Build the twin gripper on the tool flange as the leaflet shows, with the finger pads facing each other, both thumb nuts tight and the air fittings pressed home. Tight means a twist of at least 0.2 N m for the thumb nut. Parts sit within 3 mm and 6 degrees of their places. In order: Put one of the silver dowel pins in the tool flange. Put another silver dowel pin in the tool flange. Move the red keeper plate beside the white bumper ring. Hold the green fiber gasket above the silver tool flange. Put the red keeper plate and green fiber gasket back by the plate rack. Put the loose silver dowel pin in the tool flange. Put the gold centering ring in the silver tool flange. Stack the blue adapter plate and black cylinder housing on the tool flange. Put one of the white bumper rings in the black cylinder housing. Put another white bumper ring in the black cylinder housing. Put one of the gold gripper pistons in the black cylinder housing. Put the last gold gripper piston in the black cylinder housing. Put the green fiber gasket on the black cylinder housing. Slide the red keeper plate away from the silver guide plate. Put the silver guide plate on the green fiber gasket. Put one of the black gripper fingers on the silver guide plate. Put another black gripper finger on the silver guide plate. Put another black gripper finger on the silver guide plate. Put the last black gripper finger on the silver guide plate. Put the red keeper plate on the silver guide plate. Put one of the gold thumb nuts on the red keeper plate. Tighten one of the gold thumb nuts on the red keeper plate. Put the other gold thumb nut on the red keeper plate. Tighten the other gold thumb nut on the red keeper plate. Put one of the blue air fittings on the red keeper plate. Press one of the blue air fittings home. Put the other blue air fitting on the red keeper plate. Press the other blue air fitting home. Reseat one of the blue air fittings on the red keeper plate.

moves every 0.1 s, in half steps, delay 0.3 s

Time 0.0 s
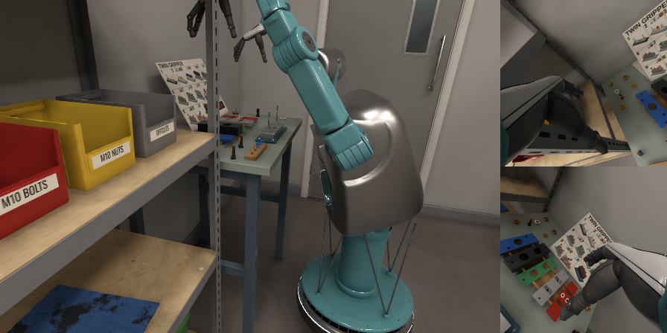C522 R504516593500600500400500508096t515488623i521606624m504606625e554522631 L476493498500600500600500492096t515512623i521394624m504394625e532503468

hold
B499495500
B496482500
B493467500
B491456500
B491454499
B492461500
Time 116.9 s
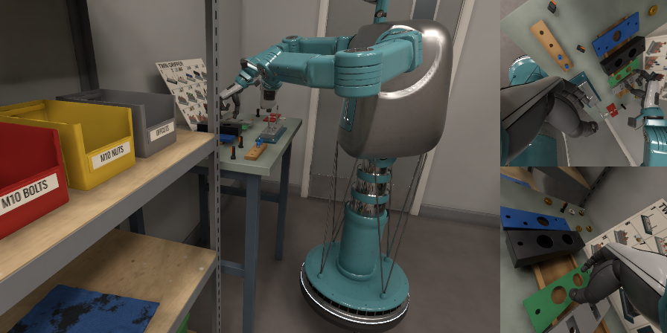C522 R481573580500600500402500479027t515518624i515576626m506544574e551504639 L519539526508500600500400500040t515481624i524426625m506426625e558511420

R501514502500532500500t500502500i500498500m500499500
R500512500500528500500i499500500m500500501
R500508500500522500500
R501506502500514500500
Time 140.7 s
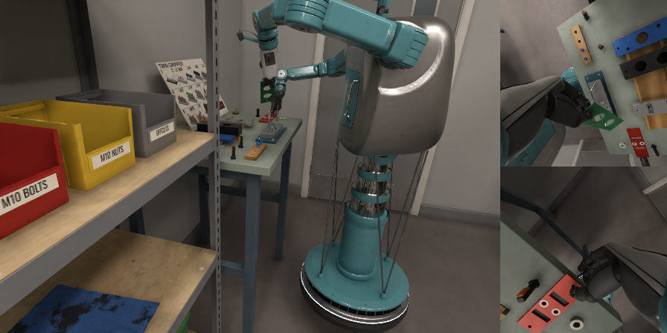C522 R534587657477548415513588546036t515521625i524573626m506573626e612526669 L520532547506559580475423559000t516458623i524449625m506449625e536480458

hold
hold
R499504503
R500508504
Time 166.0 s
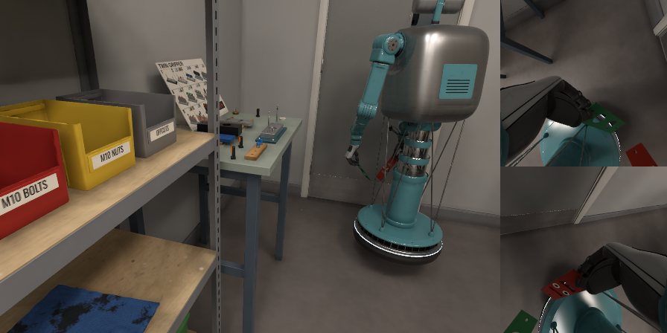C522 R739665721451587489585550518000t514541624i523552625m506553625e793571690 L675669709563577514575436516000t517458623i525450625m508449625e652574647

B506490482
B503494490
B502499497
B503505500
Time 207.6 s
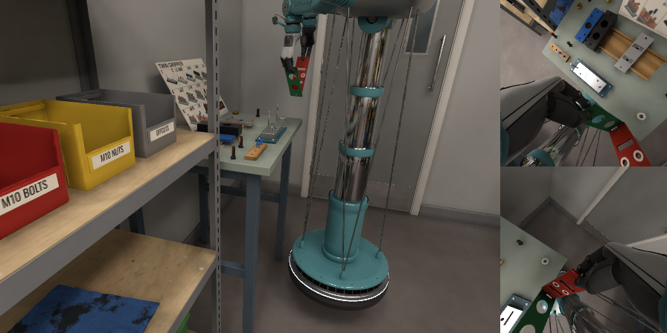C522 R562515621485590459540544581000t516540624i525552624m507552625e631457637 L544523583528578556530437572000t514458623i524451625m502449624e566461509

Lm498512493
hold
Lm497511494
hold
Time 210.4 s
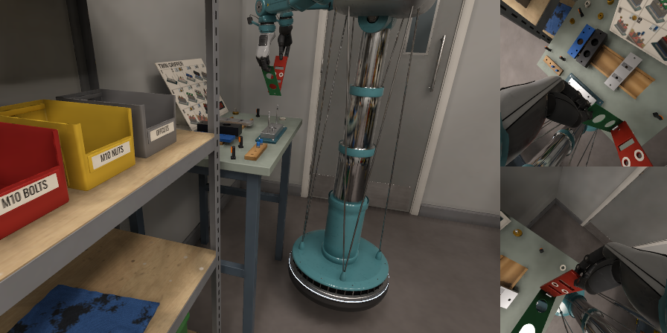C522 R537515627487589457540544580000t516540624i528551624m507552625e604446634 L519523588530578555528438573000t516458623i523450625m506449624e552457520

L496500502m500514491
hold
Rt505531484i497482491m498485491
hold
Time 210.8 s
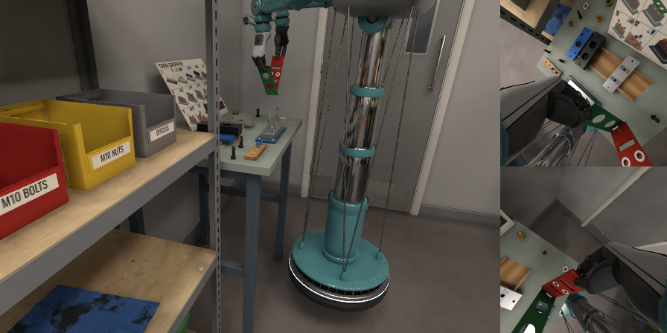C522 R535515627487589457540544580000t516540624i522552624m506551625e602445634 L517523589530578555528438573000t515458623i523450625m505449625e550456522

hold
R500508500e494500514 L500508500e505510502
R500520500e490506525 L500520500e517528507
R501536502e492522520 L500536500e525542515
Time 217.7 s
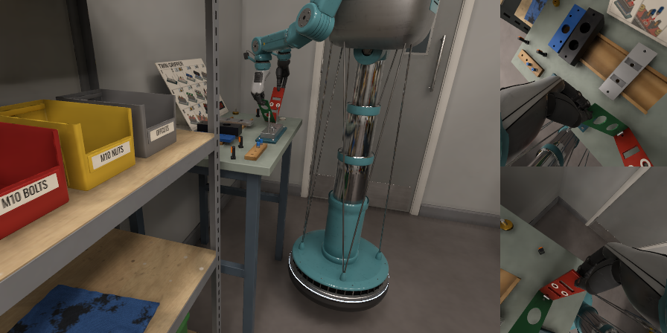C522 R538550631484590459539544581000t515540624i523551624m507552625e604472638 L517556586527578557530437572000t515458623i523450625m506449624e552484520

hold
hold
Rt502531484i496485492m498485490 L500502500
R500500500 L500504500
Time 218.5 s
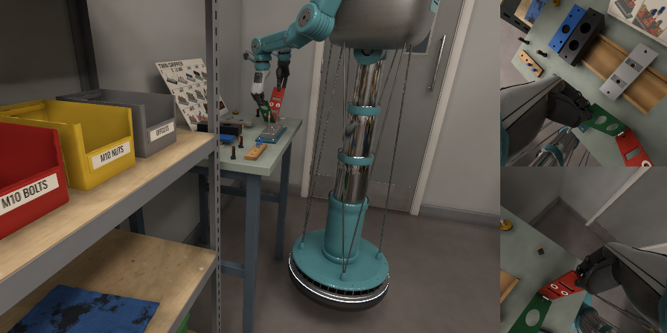C522 R538551631484590459539544581000t513540624i527549623m506553625e604472639 L516557586527578557530437572000t515458623i523450625m506449624e552484520

L499502498
R501500502t508530485m497483490 L498502496
R499500503
R500500504 L498500496
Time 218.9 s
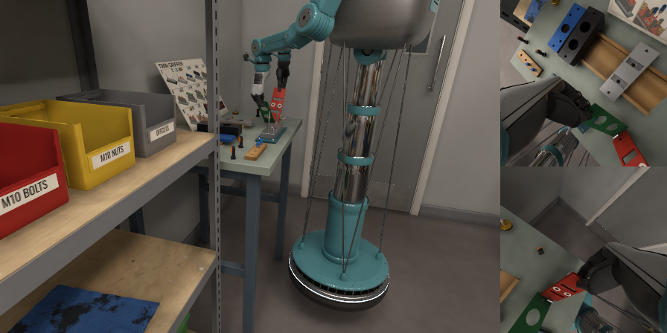C522 R539551631484590459539544581000t510541623i519551623m507553625e605472638 L516558586527578557530437572000t515458623i523450625m506449624e552484520

L498500496
R503500501 L498500496
R503500501 L498500496
Rt509530485i501486494m498482489 L498500496t503470484i494520489m499513493
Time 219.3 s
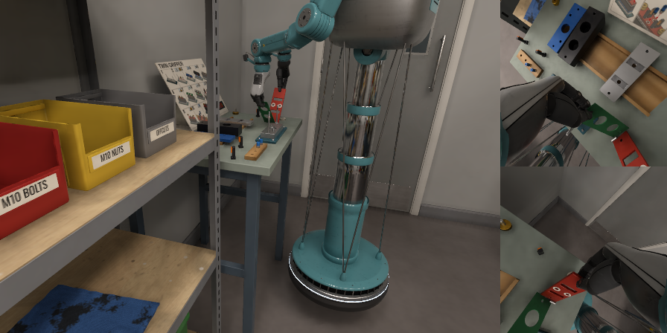C522 R539551632484590459539544581000t511541623i519551623m507553625e605472639 L516558585527578557530437572000t515458623i523450625m506449624e552484520

R501498502
L499500498
R501500502 Lm498512493
Rt510531484i493489494
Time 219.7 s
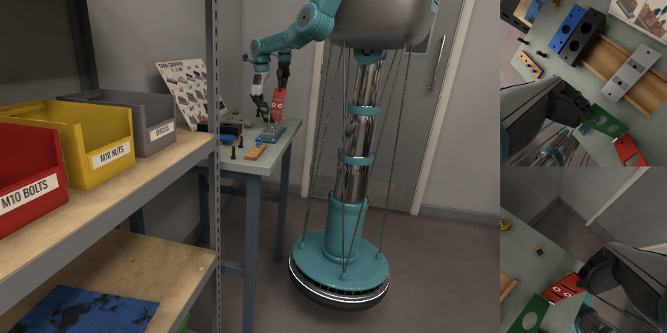C522 R539551632484590459539544581000t511541623i521551624m507553625e605472639 L516558584527578557530437572000t515457623i523451625m506449624e552484519

hold
hold
hold
R500496500i497485493 L500498500t504470484i495518490
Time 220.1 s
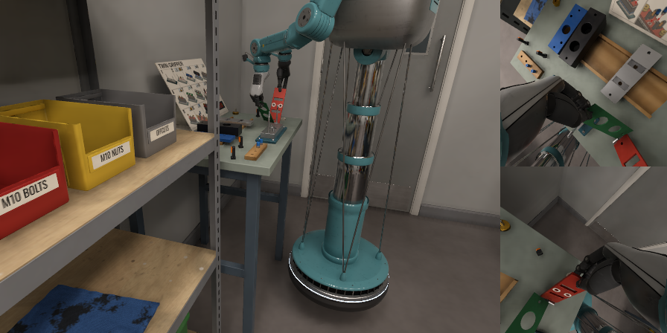C522 R539551632484590459539544581000t511541623i526549624m506553625e605472639 L515558584527578557530437572000t515457623i523451625m508448625e552484519

R500494500 L500496500
R500494500 L499494498
R500494500 L499492498
R501490502 L499492498t506471484i496517491
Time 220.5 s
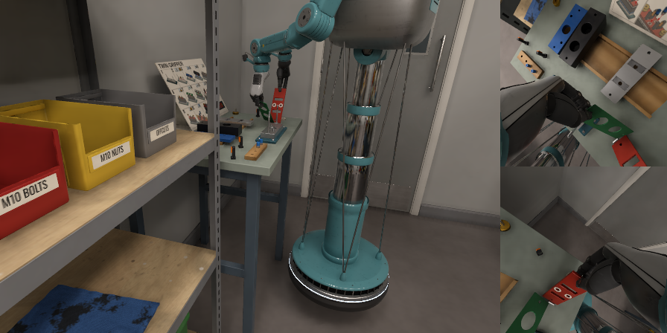C522 R539551632484590459539544581000t512541623i522552624m506553625e605472639 L515558584527578557530437572000t514457623i523452625m509448625e552484519

R501488502 L499490498
R501486502t510530485i498484492 L499486498e493498490
R501482502 L501482497
R502478504 L498478496m496514492
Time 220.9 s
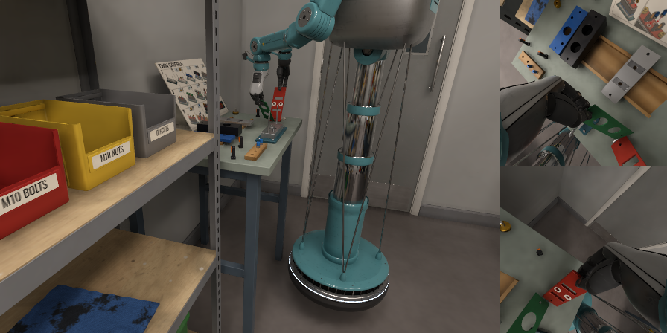C522 R539549632484590459539544581000t512541623i521552625m506552625e606472640 L515556584527578557530437572000t514457623i523451625m509448625e552484518

R502476504 L498478496
R505478506t508532484m499482489 L497478495
R503478507 L497478493
R504480509 L494480492
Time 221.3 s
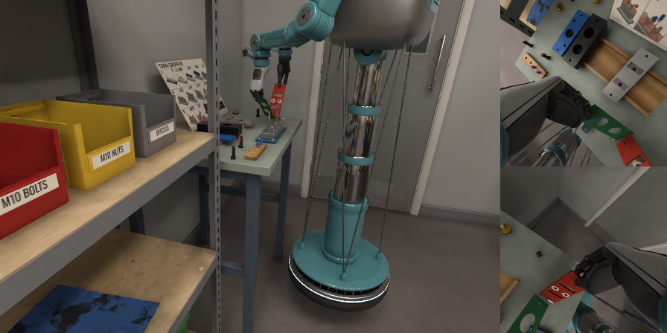C522 R539545633484590459539544581000t515540624i528550624m506552625e607472643 L515552583527578557530437572000t514457623i523451625m509448625e551483516

R505484511t508532483i492485492 L493484490
L495490494
Lt507471484m496515491
R500498500
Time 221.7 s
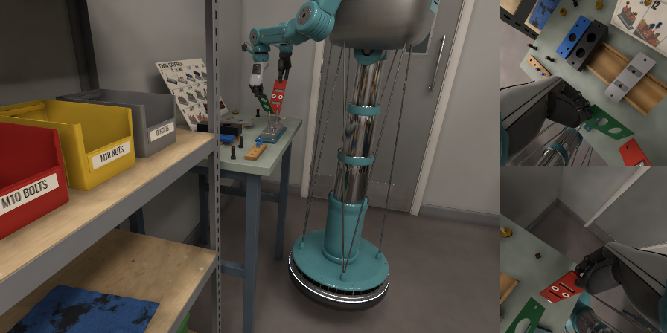C522 R540541634484590459539544581000t515540624i528550624m506552625e609472645 L514548582527578557530437572000t514457623i523451625m509448625e551483514

Rt507531484m499485491
Lm498517489
hold
R501494502t504531484m499487491 L499494498
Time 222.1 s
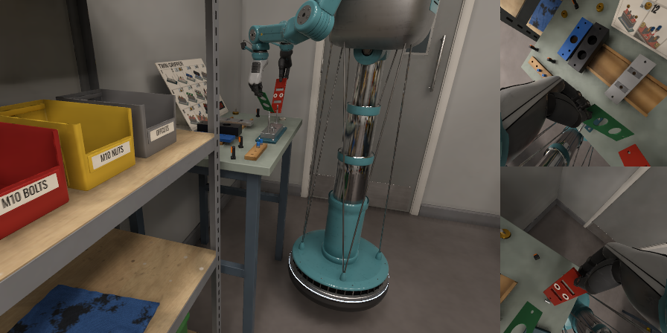C522 R541540635484590459539544581000t517541624i521553625m506550624e609472646 L514547581527578557530437572000t514457623i523451625m506448625e550483513

R503484505 L498482496
R507468510e509494522 L497468495
R509454514 L497456493
R511446514 L497448493
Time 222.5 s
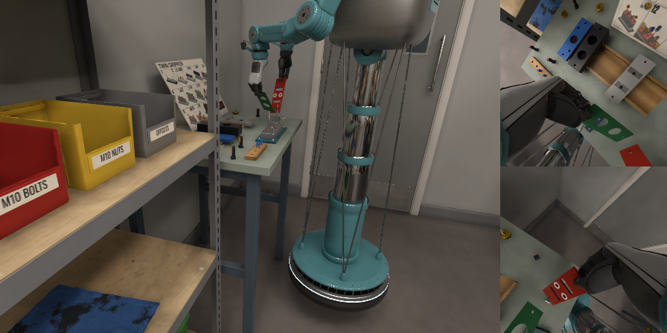C522 R541540635484590459539544581000t518541624i521553625m506549624e609472646 L514546581527578557530437572000t515457623i523451625m507448625e550483513

R511446514t502531484m499488493 L497446493500500500500
R509446514 L494446492
R509444514 L492446493
R510444515 L493446495e481490493
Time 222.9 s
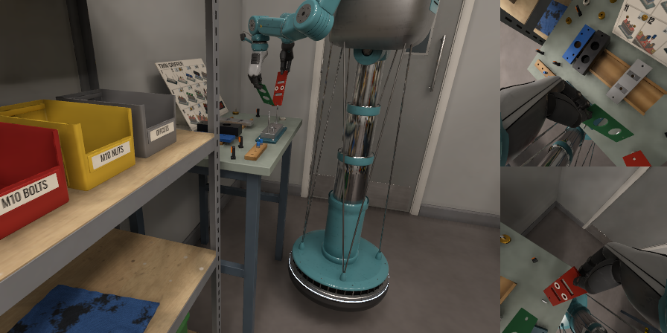C522 R543531638484590460539544581000t518541624i521553625m505549623e612471651 L513537579527578557530437572000t515457623i523451625m507448625e549482510

R511446514t500531484 L494446492
R510452515e504482527 L496452491
R507462510e500476531 L497464495
R505476506 L496478497
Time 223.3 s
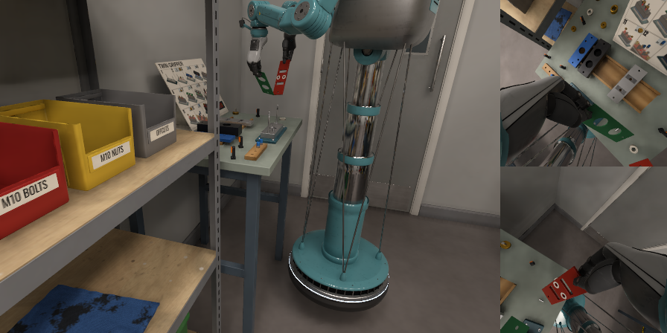C522 R545518641484590459539544581000t518541624i521553625m507549624e614469655 L512525578527578557530437572000t515457623i523451625m507448625e547481509

R502490504 L497490499
hold
Rt499530484
Lt508472485i495517491m497517489
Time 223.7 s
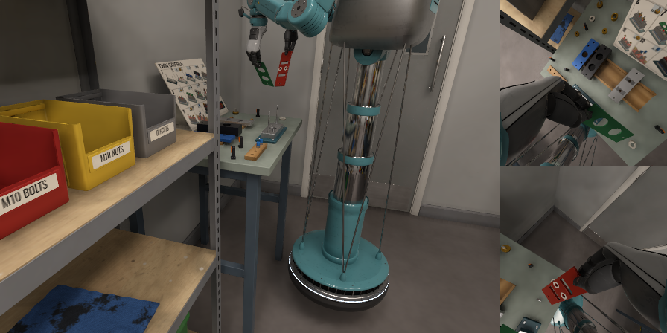C522 R547510644484590459539544581000t518541624i521553625m507549624e614465661 L511517576527578557530437572000t515457623i523451625m507448625e544480508

hold
hold
Rt498530484
L498500501
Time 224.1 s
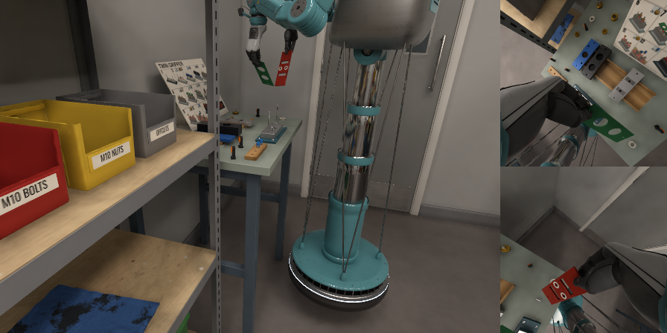C522 R546510644484590459539544581000t518541624i521553625m507549624e614465661 L511517576527578557530437572000t515457623i523451625m507448625e544480508

hold
hold
hold
Rt497530484 B499500504
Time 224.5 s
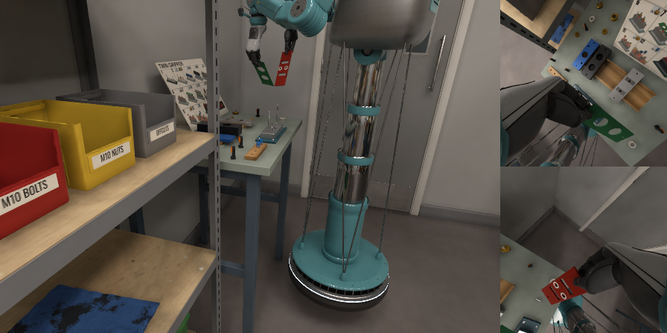C522 R546510644484590459539544581000t518541624i521553625m507549624e614465661 L510517576527578557530437572000t515457623i524451625m507448625e544480508

B498500516
B495500531
B492501546
B490501557
Rt496530484m498488492 Lm497518488 B490501564
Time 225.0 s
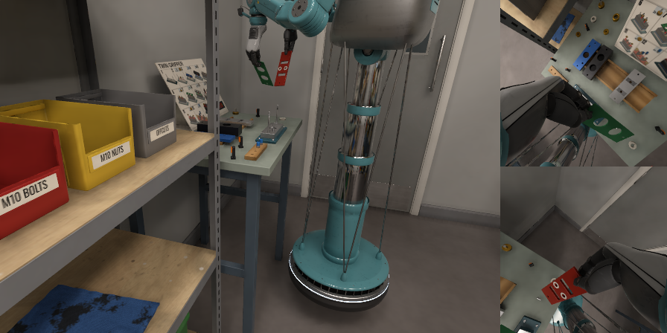C522 R545510642485590459537544582000t517541624i521553625m507549624e612465660 L510517574526578557529437572000t515457623i524451625m507448625e545480506

R502498499 B490501566
B490500564
B490500557
Rt497529485m501488493 B492501546
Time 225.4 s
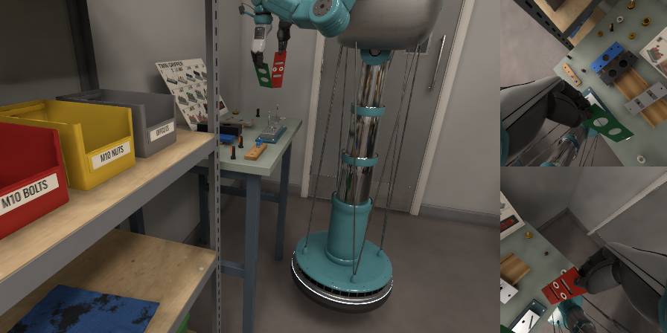C522 R536510626492590457523544587000t517541624i521553625m507549624e599465656 L513517553516578561516437576000t515457623i524451625m507448625e559480493

B495501533
R498500501498500501500 B498500517
hold
hold
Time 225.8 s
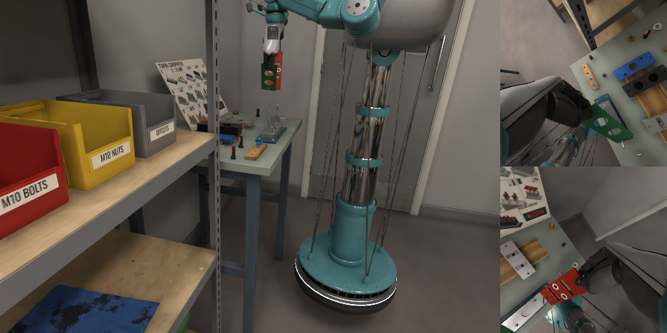C522 R530510608500590456507544590000t515541623i521553625m504551624e586465649 L520517533505578563502437578000t515457623i524451625m507448625e576480481

hold
hold
hold
Rt497528485
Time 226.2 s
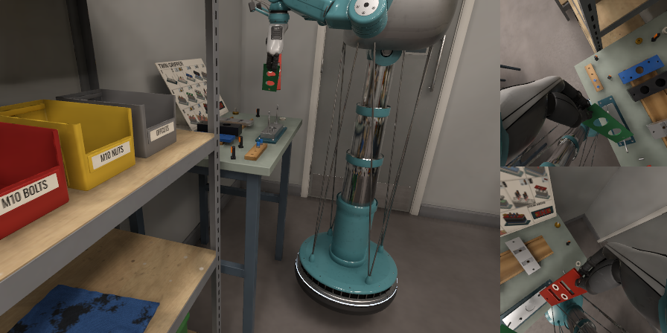C522 R529510606501590456504544590000t514541623i520553625m503551624e584465648 L521517530503578563500437578000t515457623i524451625m507448625e579480480

hold
hold
hold
hold
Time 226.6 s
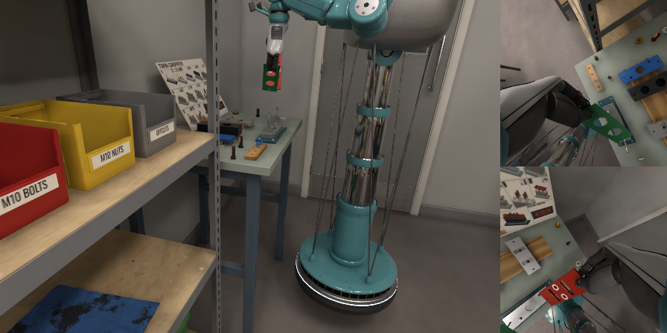C522 R529510606501590456504544590000t514541623i520553625m503551625e585465648 L522517530503578563500437578000t515457623i524451625m507448625e579480480

R500500500500494500500 L498500501500508500500
R499502503498486501500e495488513 L495500503498516501500
R499506503498476501500e493480523 L493500503498524501500
R499506503498470501500 L491502504498530501500
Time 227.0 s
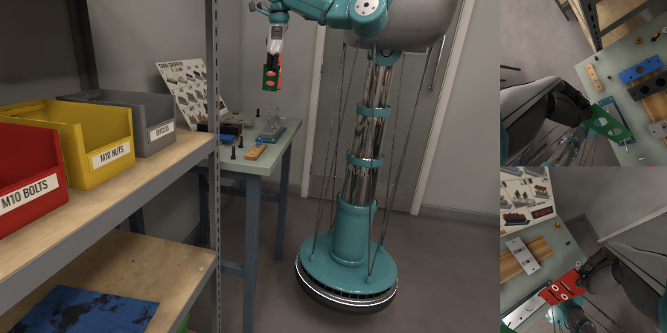C522 R529510606501590456504544590000t513541623i520553625m502551625e585465648 L522517530503578563500437578000t515457623i524451625m507448625e579480480

R499506503498468501500t497528486m502486492 L490502507496534502500
R498506501498468501500 L490500507496536502500
R499508503498468501500 L490500507497536504500
R497508504497468499500m498484491 L492502506497534504500
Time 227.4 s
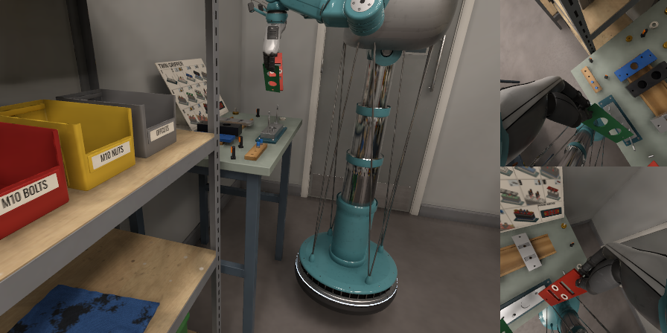C522 R529511606508589456489545589000t513541623i520553625m502551625e584462651 L520517530513579560514438578000t515457623i524451625m507448625e576478479

R497506504497468499500t501528486i499487493m496483490 L492502506497534504500
R499508503498468501500t510526489m496482490 L490500507499534503500
R499508503498468501500t516522491i500497499m497481488 L493500508499534503500
R498506501498468501500t518520492i501503502m497479487 L493500508497534504500t508472485i495516491m497519487
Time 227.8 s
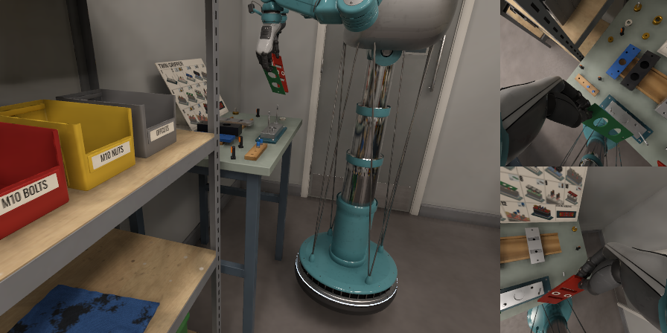C522 R529513607518589458468546583000t503544621i520547622m508552625e584461653 L519518532527581553535441573000t515457623i524451625m507448625e571475479

R498506501500468500500t519521492i501503503m496478486e496488511 L492502506497534504500
R498506501500468500500t522522491i500498500m497479487 L490502507497534504500
R499506503498468501500t523523490 L491502509497534504500
R501508502497468499500t524524489i498496498m497478486 L493500508498534505500
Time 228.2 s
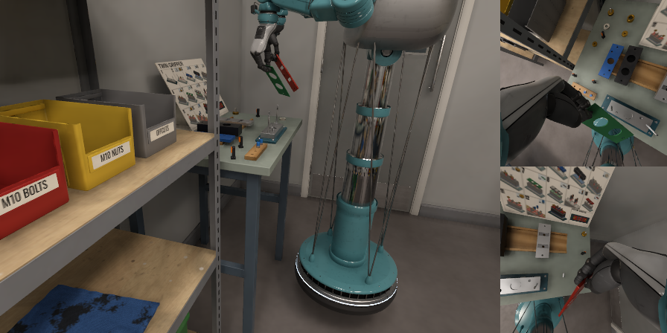C522 R529515607529589464446546571000t498549619i520540619m507552625e584459656 L517518533539582541556443560000t516457623i523450625m507449624e566472479

R501508502499468498500 L493500508500534504500
R498506501500468500500t526525489i499497499 L493500508500534504500
R498506501500468500500t527525489i500496498 L493500508500534504500
R500508500500468500500t529525488m497477485 L493500508500534504500
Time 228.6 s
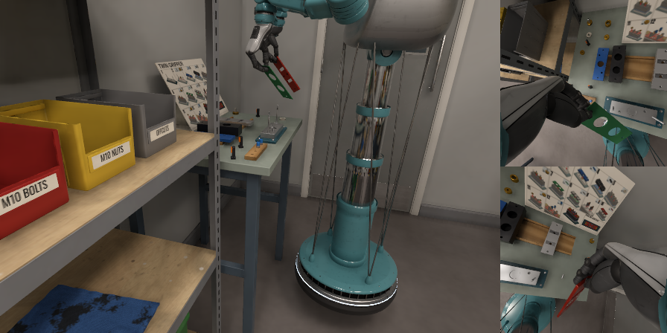C522 R529516608536588470432547557000t498549619i521538619m507552625e584458657 L516519534545584530570446547000t516457623i523450625m507449624e564471479

R500508500500468500500 L495502507500534504500
R500506500499468498500t531526487i499496498 L495500507498534505500
R499504498499468498500 L495500507500534504500
R499502498500468500500t531527486i499495497m497476484 L495500507500534504500
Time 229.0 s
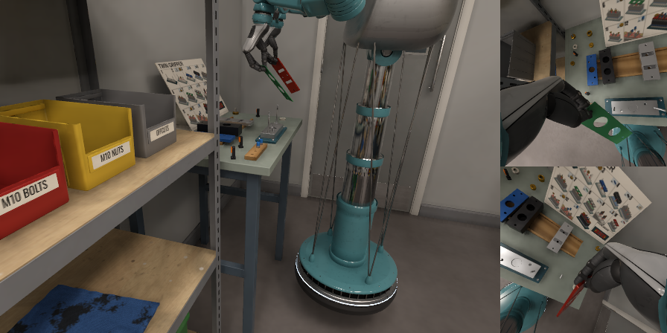C522 R529518608542588480420547539000t499549620i520538619m507552626e583457658 L514519535548586517582449527000t516457623i523450625m507449624e562469480

R499502498500468500500 L496500506499534503500
R499502498500468500500i498494496m497475484 L498500505501534502500e487486495
R501500497500468500500 L500502504501536502500
R501498497500468500500 L499500503501536502500
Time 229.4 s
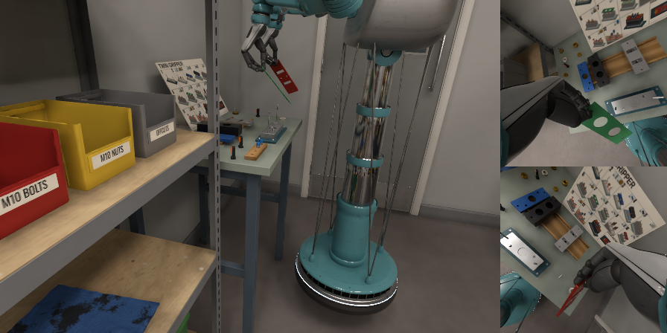C522 R529519608546588491414547518000t499549620i520537619m507552626e583456658 L513519536548588504587452505000t516457623i523450625m507449624e560467480

R501498497500466500500 L501500502502534499500
R499498498500466500500t531529485i498494496 L501500502502534499500
R501500497499468498500 L501500502500534500500
R501500497500468500500 L502500504500534500500
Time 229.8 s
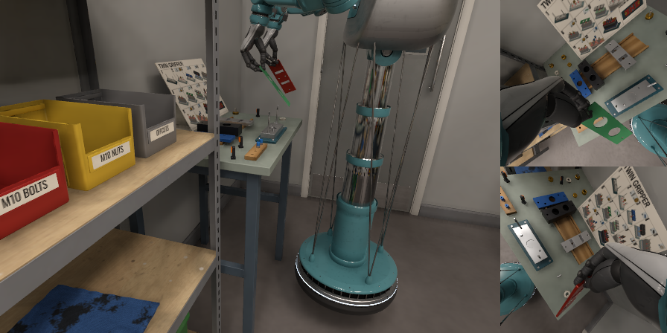C522 R529520608547588502412547497000t499548620i520537619m507552626e582455658 L513519537546588491586453481000t516457623i523450625m507449624e557465479

R501500497500468500500i498493495 L501500502500534500500
R501498497500468500500 L501500502500534500500
R500498496500468500500 L501498502501534502500t507473486
R501498497500468500500 L502500504501536502500
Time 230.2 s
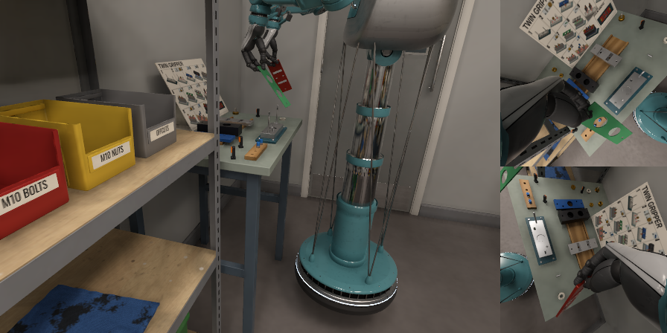C522 R529520608545588514415547474000t499548620i520536619m507552626e581454658 L513519537543588480578453459000t516457623i523450625m507449624e556464479

R502500499502468499500t531530484 L503500501500536500500
R502500499502470499500 L501500502500532500500
R499500498500482500500 L501500502500518500500
hold
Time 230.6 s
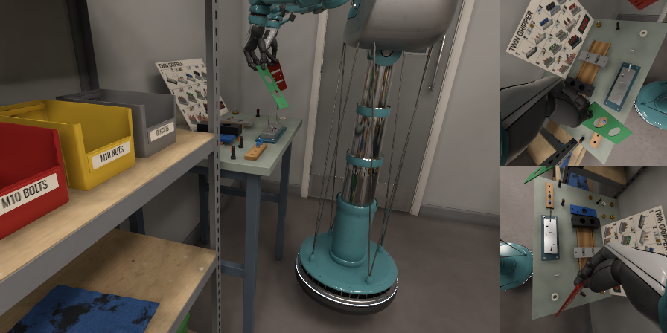C522 R529519608540588524424547454000t499548620i519536618m507551626e580453657 L513519537535589469565454440000t516457623i523450625m507450624e554462479

hold
R500498500500500500500 L500500500500500500500
hold
R500500500500498500500 L500500500500502500500
